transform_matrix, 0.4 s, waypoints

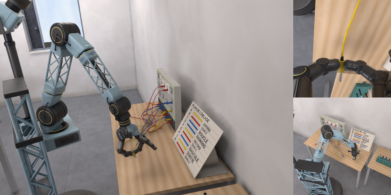R 358 -463 150, 11 -12 -99, 98 -16 13, 6, tips 0 -16 158, 30 111 167, 0 13 160, -30 112 167. Base. Camera -82 -1439 888, 45 81 -37, 86 -51 -7
matrix: 0.176 0.978 0.108 0.358 0.979 -0.163 -0.121 -0.463 -0.101 0.127 -0.987 0.150; gripper: 0.006; thumb: 0.000 -0.016 0.158; index: 0.030 0.111 0.167; middle: 0.000 0.013 0.160; ring: -0.030 0.112 0.167
base: 0.000 0.000 0.000

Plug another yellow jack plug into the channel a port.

matrix: 0.353 0.932 0.078 0.309 0.930 -0.341 -0.140 -0.526 -0.104 0.122 -0.987 0.164; gripper: 0.000; thumb: 0.000 -0.008 0.154; index: 0.030 0.106 0.170; middle: 0.000 0.000 0.153; ring: -0.030 0.107 0.170
